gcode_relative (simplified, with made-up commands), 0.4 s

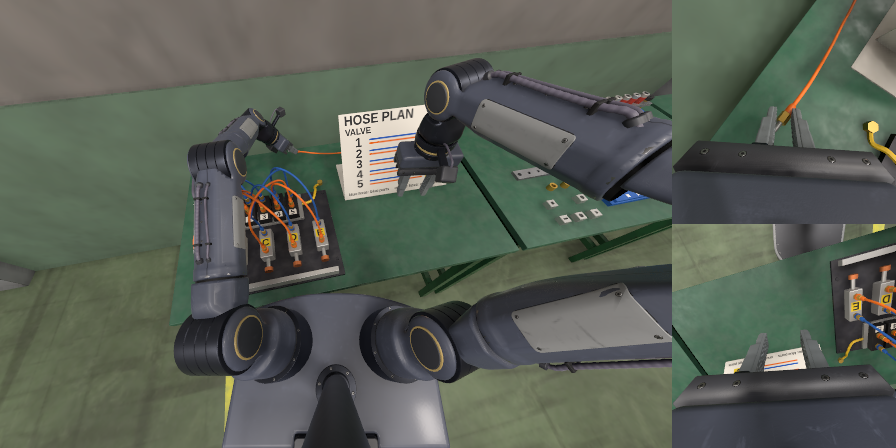R 364 -175 309, 0 0 -100, -5 100 0, 42. L 761 175 74, 39 -43 -82, -74 -67 0, 19. Base. Head 0 60. Camera 40 0 715, 50 0 -87, 0 -100 0

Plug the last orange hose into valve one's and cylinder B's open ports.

T1 G91 G1 X-0.2 Y0.2 Z-0.8
T2 G91 G1 X-33.9 Y45.0 Z33.2 A11.8 B9.4 C-6.0 S0.0
